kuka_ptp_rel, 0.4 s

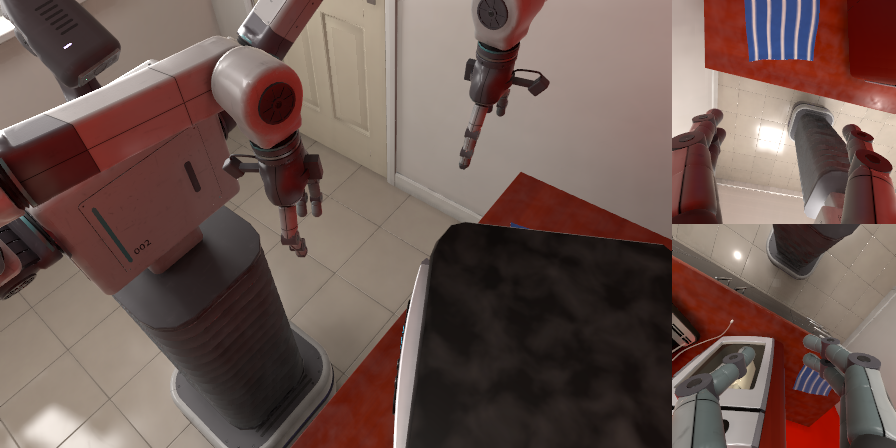R joints 144 11 -98 97 137 -84 -42, 405 78 1320, 6 5 -100, -55 84 1, 53, tips 0 -41 146, 12 29 147, -12 29 147. L joints -11 135 12 84 -47 88 -75, 490 430 1281, -1 0 -100, 18 -98 0, 126, tips 0 75 145, 12 -74 147, -12 -74 147. Torso joints 317. Camera 763 -191 1868, -46 42 -78, 75 65 -9

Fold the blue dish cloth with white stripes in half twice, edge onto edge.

R: PTP_REL {A1 -3.73, A2 -1.15, A3 -1.97, A4 6.48, A5 -5.31, A6 8.25, A7 -4.30}
R: GRIP(35.1)
R: SET_thumb({thumb_x 0.0, thumb_y 7.3, thumb_z -0.9})
R: SET_index({index_x 0.0, index_y -3.5, index_z -1.0})
R: SET_middle({middle_x 0.0, middle_y -3.5, middle_z -1.0})
L: PTP_REL {A1 -14.59, A2 1.44, A3 4.22, A4 -8.93, A5 0.12, A6 -5.84, A7 -0.34}
